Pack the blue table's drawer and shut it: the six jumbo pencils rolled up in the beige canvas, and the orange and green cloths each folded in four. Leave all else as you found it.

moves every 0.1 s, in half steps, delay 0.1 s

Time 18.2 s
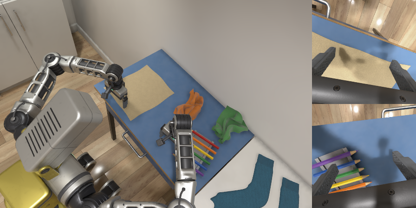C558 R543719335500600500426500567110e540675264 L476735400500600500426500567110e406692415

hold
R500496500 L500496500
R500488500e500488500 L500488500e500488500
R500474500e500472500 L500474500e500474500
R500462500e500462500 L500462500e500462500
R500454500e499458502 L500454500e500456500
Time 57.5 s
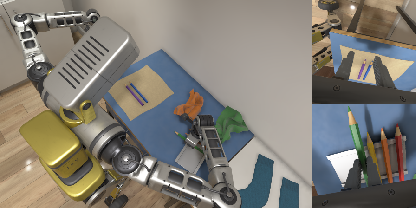C558 R563728345500600500561500579012e569656278 L458714451522594474577500564039e379661438

R436500572501506501500
R434500573503508500500
R436500572500508500500
R436500572500506500500
R437500571500506500500
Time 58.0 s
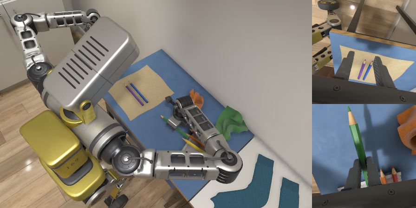C558 R545728365500600499566500575012e572654304 L458714451522594474577500564039e379661438

R437500571501506501500
R436500572503506500500
R436500572501506499500
R435500571500508500500e465498589
R436498572501508501500
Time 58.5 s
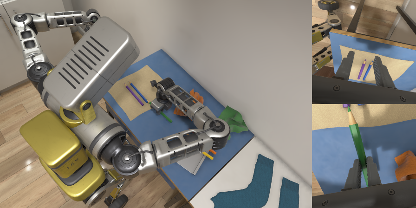C558 R527728385500600500571500571012e565655330 L458714451522594474577500564039e379661438

R437498571501506501500
R437500571500506500500
R437500571501506499500
R437500568503506500500
R445502561501506501500
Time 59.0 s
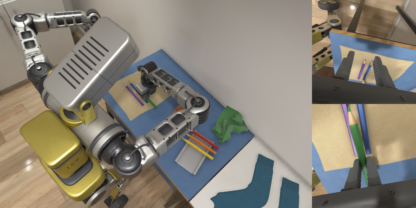C558 R509728405500600500575500566012e550657351 L458714451522594474577500564039e379661438

R455506552500504500500
R469518534501502499500
R482528519503502500500
R494530508
R500528503
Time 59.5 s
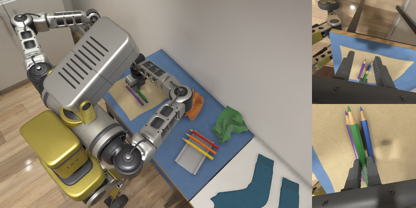C558 R500733415500600500577500563012e542662359 L458714451522594474577500563039e379661438

R501522501
R501518499
R500514500
R500508500
hold
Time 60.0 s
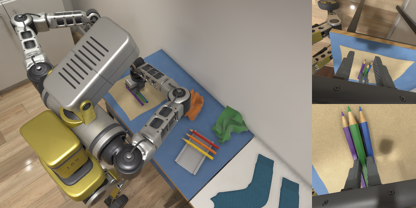C558 R500738416500600500577500563012e541664359 L458714451522594474577500563039e379661438

hold
R500500500500500500510
R500500500500500500508
hold
hold
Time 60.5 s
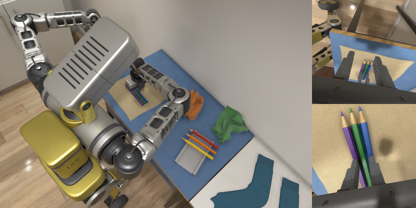C558 R500738415500600500577500563020e541664359 L458714451522594474577500564039e379661438

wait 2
R500490500
R500478500
R503464497
R509456492
R525464477499498499500
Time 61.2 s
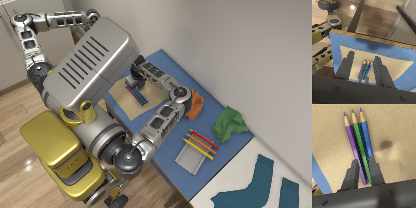C558 R501731415500600501577500563020e543660358 L458714451522594474577500564039e379661438

R541478459500496500500
R558490445500494500500
R567496436499492501500
R570498431499492501500e558482428
R571498430499494499500e553484425
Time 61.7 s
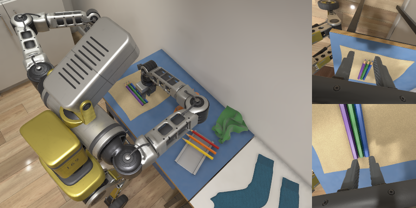C558 R515728401500600501574500567020e555657346 L458714451522594474577500564039e379661438

R571498430499494499500e547490421
R571498432499492501500
R571498432499492501500
R571498430499494499500
R571498430499494499500
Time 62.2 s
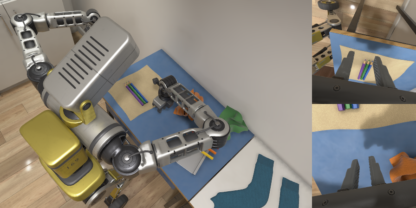C558 R537727380500600501569500573020e569654318 L458714451522594474577500564039e379661438

R572498431500492500500
R572498431500492500500
R571498432499494499500
R571498432497494500500
R570498431499492501500e492502418
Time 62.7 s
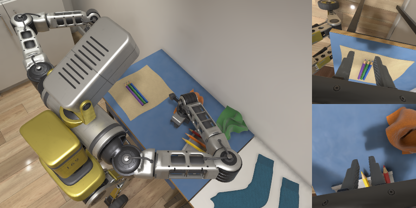C558 R557726361500600500564500577020e572655292 L458714451522594474577500564039e379661438

R571498430500494500500e487500417
R571498432499494499500
R565500438499494499500
R558502445500494500500
R543512458
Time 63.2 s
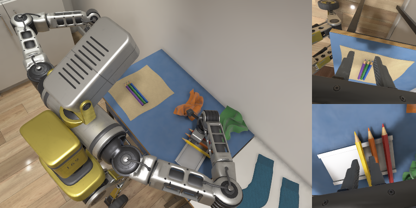C558 R575726343500600501559500581020e568657272 L458714451522594474577500564039e379661438

R528524472499498499500
R515534487499498499500
R504538496
R500532500
R500526500
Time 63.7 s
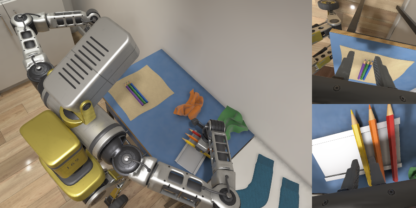C558 R579735339500600500557500582020e567660271 L458714451522594474577500564039e379661438

R500522500
R500520500
R501516501
R500512500
hold
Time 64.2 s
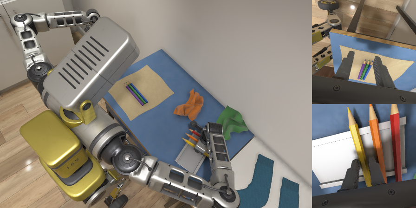C558 R579740339500600500558500582020e568661272 L458714451522594474577500564039e379661438

hold
hold
R500500500500500500489
hold
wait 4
R500500503500500500496
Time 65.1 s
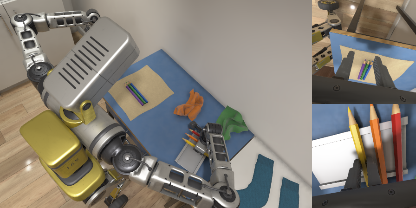C558 R579740339500600500558500582013e568661272 L458714451522594474577500564039e379661438

hold
R500500500500500500496
hold
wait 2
R500488500
R500476500
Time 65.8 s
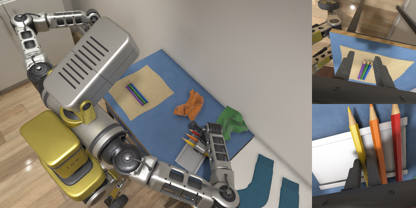C558 R579740339500600500558500582012e568661272 L458714451522594474577500564039e379661438

R499462501
R494454505e497482497
R479458519500502500500
R462472535500504500500
R445486553500506500500
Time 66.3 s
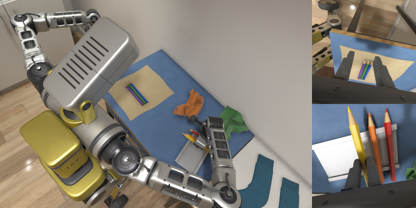C558 R574729343500600500559500581012e568657273 L458714451522594474577500564039e379661438

R433496564500506500500
R428500569500506500500
R425500569501508501500
R425500569501508501500e509490584
R426500570500508500500e503488595
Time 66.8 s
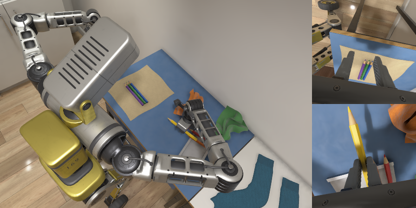C558 R554728362500600500564500577012e572655294 L458714451522594474577500564039e379661438

R426500570500506500500e497494595
R426500570501506501500e490498593
R426500570501508501500
R426500570500508500500
R425500569500506500500
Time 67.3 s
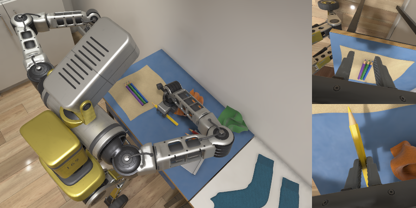C558 R534728382500600499570500572012e568655321 L458714451522594474577500563039e379661438

R425500569501506501500
R426498570503508500500
R428500569501508499500
R426500570500506500500
R428500569501506501500e439504575
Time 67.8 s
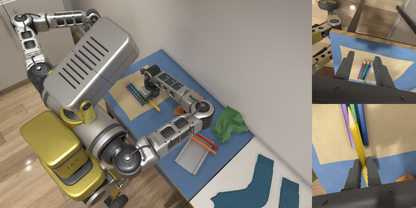C558 R513728401500600499574500567012e555657345 L458714451522594474577500564039e379661438

R434500561501506501500
R442504553503506500500
R459514541501504499500
R475526526500502500500
R488532511
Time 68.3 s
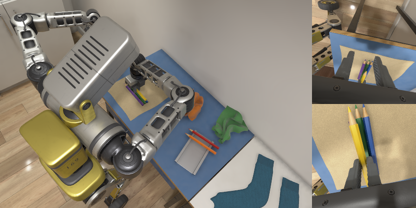C558 R500730413500600500577500564012e543659357 L458714451522594474577500564039e379660438

R497532503
R500526500
R500520500
R500512500
R500508500
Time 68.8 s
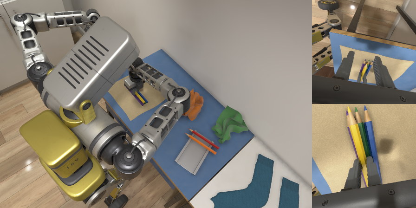C558 R499738414500600500577500564012e541664359 L458714451522594474577500563039e379660438

hold
hold
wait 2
R500500500500500500510
R500500500500500500507
hold
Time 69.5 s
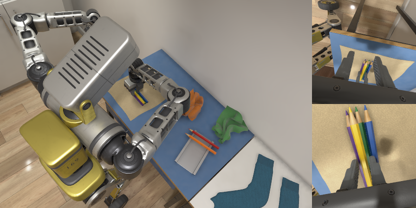C558 R499738414500600500577500564019e541664359 L458714451522594474577500564039e379660438

hold
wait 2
R500490500
R501478499
R501462499
R504452496
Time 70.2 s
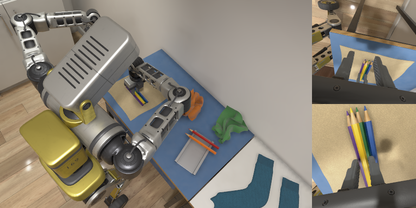C558 R499734414500600500577500564019e542661359 L458714451522594474577500564039e379660438

R521458484
R540472469500496500500
R559486455500494500500
R569494445500494500500
R575500440500494500500
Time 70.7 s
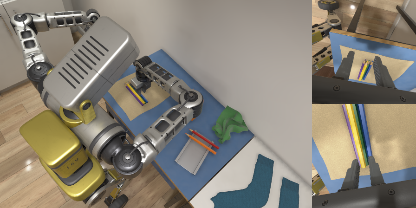C558 R511727405500600501575500566019e553656348 L458714451522594474577500564039e379660438

R578500437500492500500
R579500436499492499500
R578500437497494500500e543488420
R578500437499494501500
R578498437500492500500
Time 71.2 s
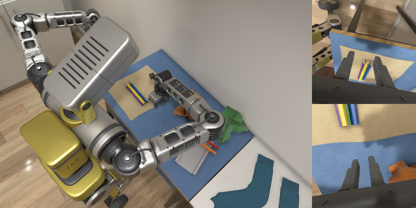C558 R530727389500600500571500571019e565655330 L458714451522594474577500563039e379661438

R578498437499492499500
R578500437499494499500
R578500437500494500500
R578498437500492500500
R578498437499492499500e502498422
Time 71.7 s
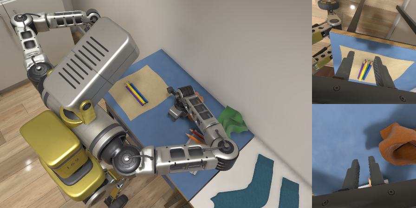C558 R552726371500600501565499576019e572655305 L458714451522594474577500564039e379661438

R578498437497494500503e498496426
R578500437499494501500
R576500438500492500500
R571500441499494499500
R563502448499494499500
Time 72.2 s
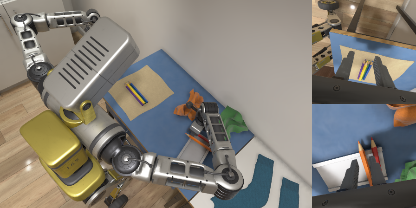C558 R575726352500600500560500580022e570656281 L458714451522594474577500564039e379661438

R550512463
R534524475500498500500
R518534487
R506538495
R500532500
